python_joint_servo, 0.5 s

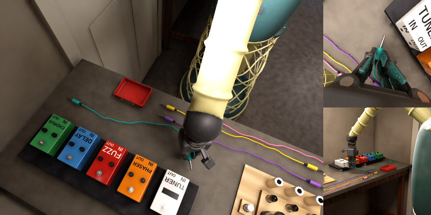R joints 135 -13 5 91 9 -43 -24, 804 -51 924, 0 0 -100, 51 -86 0, 13. Torso joints 605. Camera 1002 -72 1575, -42 -17 -89, -39 92 1
arm.servo_j([2.355, -0.234, 0.086, 1.592, 0.150, -0.744, -0.413])
arm.gripper.move(0.013)
torso.move(0.605)

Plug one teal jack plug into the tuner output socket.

arm.servo_j([2.346, -0.224, 0.068, 1.577, 0.159, -0.755, -0.111])
arm.gripper.move(0.000)
torso.move(0.604)
